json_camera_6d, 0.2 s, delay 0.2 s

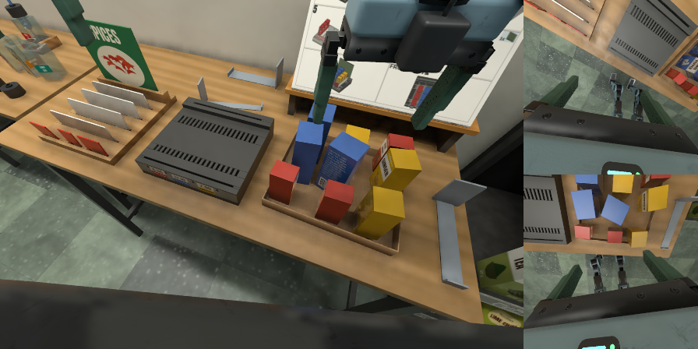R 129 -72 266, 0 58 81, 100 7 -5, 110. L -272 -172 265, 0 58 81, 100 7 -5, 110. Base. Camera 1272, 0 -58 -81
{"right": {"position": [0.129, -0.072, 0.266], "rotation": [0.083, -0.812, 0.578, 0.997, 0.068, -0.048], "gripper": 0.110}, "left": {"position": [-0.272, -0.172, 0.265], "rotation": [0.081, -0.812, 0.578, 0.997, 0.066, -0.047], "gripper": 0.110}, "base": [0.000, 0.000, 0.000]}

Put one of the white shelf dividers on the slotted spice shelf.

{"right": {"position": [0.129, -0.072, 0.266], "rotation": [0.083, -0.812, 0.578, 0.997, 0.068, -0.049], "gripper": 0.110}, "left": {"position": [-0.272, -0.171, 0.265], "rotation": [0.081, -0.812, 0.578, 0.997, 0.065, -0.047], "gripper": 0.110}, "base": [0.022, 0.066, -0.055]}
